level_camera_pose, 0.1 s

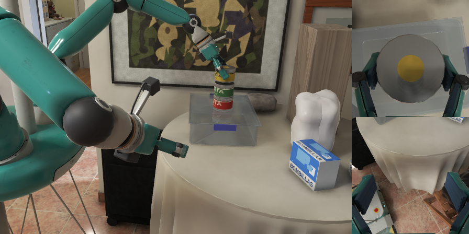R -22 313 625, 43 51 74, 84 7 -54, 96. L 204 339 1281, 60 79 -13, -21 0 -98, 77. Camera 573, 1 38 93, 100 -2 0
R495578406543551574584507446096 L551585570560579487479500402077

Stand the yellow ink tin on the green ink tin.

L551586570560579487479500402068
